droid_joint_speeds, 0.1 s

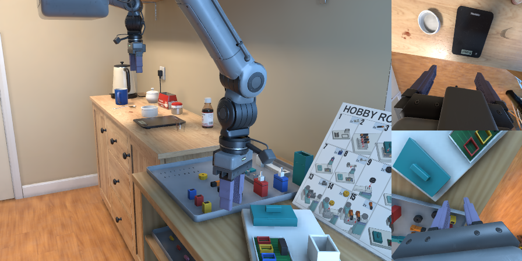R joints 33 82 -84 94 -41 -9 -23, 254 -530 71, -3 2 -100, -86 -50 2, 34. L joints 5 92 -21 119 -75 -6 117, 319 473 283, 0 0 -100, 0 -100 0, 94. Torso joints 740. Base. Camera -132 -1178 441, 40 88 -26, 91 -42 0

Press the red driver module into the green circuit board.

[-0.21, -0.14, 0.03, 0.60, 0.19, -0.69, 1.33, 0.64, 0.00, -0.01, 0.00, 0.00, -0.01, 0.00, 0.00, 0.00, 0.000, 0.000, 0.000, 0.00]
